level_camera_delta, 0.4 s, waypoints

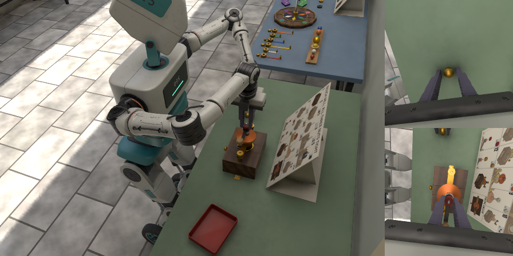R 139 882 883, 3 100 6, 92 0 -40, 22. L 185 1078 1150, 0 100 0, 92 0 -38, 41. Base. Camera 1093, -6 71 71, 100 8 0

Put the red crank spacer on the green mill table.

R500492500500500500489 L500488500500500500499 B500500500
